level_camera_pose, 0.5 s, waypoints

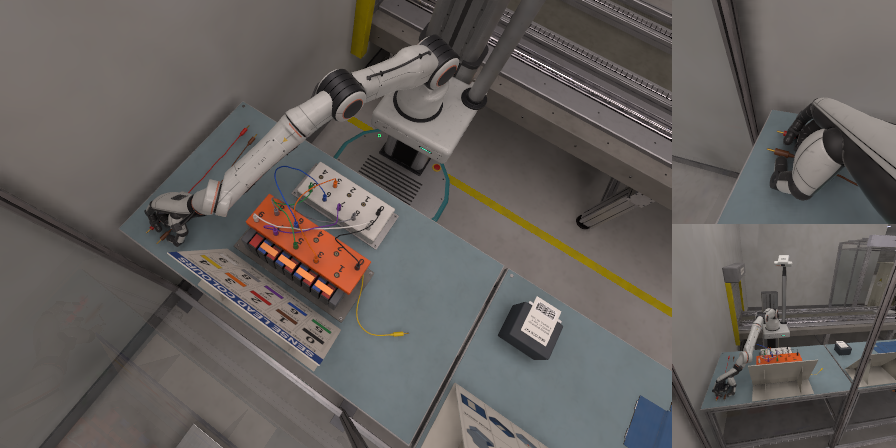R -465 1108 363, -34 84 -42, -79 -2 62, 12, tips 25 43 155, 25 91 157, 9 61 105, -14 57 94, -31 55 84. Base. Camera 1113, 5 94 35, 100 -5 0
R384777341466584458421498562012t500500500i500500500m500500500r500500500l500500500 B500500500

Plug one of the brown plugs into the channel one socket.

R384778341466584458421500562002t500505500i501491500r500500499
